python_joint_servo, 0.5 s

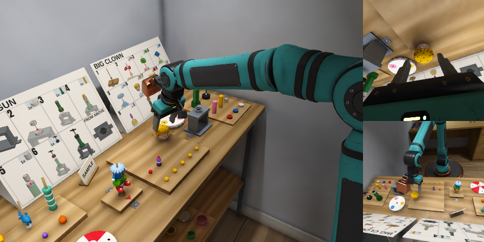R joints -1 5 105 1 51 -2, 768 15 72, 33 1 -95, -5 100 0, 69. Camera 50 528 645, 65 -54 -54, -64 -77 -1
arm.servo_j([-0.020, 0.093, 1.827, 0.009, 0.885, -0.038])
arm.gripper.move(0.069)

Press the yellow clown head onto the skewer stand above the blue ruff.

arm.servo_j([-0.022, 0.120, 1.842, 0.008, 0.844, -0.036])
